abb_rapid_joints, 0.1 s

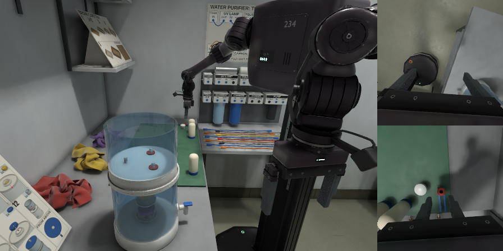R joints 121 121 -147 45 -56 11 -125, 20 -742 842, 5 -2 -100, -49 -87 0, 38. L joints 124 66 -135 122 -71 4 -148, 383 298 1048, 0 0 -100, 94 -33 0, 110. Torso joints 857. Base. Camera 726 469 1322, -48 -80 -36, -86 50 3
T_ROB_R: MoveAbsJ [120.7,120.6,-146.6,44.8,-55.7,11.0,-125.5], vmax, fine, tool0;
T_ROB_R: g_MoveTo 37.6;
T_ROB_L: MoveAbsJ [123.9,66.0,-135.2,122.5,-71.5,4.2,-147.7], vmax, fine, tool0;
T_ROB_L: g_MoveTo 110.0;
Set_torso [856.6];
Set_base [0.0,0.0,0.0];

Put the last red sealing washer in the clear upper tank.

T_ROB_R: MoveAbsJ [132.3,122.3,-146.7,35.3,-59.9,4.7,-135.9], vmax, fine, tool0;
T_ROB_L: MoveAbsJ [123.7,65.9,-135.2,122.4,-71.3,4.1,-147.7], vmax, fine, tool0;
Set_torso [857.6];
Set_base [0.1,0.0,0.0];
